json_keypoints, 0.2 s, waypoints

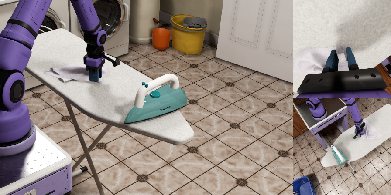R 755 152 909, 0 1 -100, -84 -54 0, 26. Camera -276 -1259 1881, 59 62 -52, 74 -67 4
{"arm": {"points": [755.2, 150.8, 1028.6, 774.1, 164.0, 908.6, 735.3, 139.4, 908.6]}}

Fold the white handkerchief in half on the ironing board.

{"arm": {"points": [754.8, 151.2, 1017.6, 773.9, 164.5, 897.7, 735.1, 139.9, 897.6]}}
